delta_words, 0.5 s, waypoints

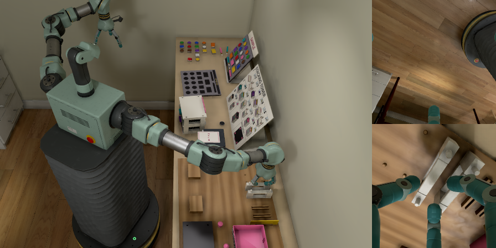R 377 1293 831, -1 100 9, 3 9 -100, 37, tips 0 -27 147, 23 13 146, -23 13 146. L -424 1082 1629, 0 100 0, 88 0 -48, 142, tips 0 82 147, 71 -41 147, -71 -41 147. Base. Camera 1391, 2 74 67, 100 -2 0

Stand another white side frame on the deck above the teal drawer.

R left 2 down 24 open 1t500500500i500500500m500500500 L right 0 tipaway 0 B500500500
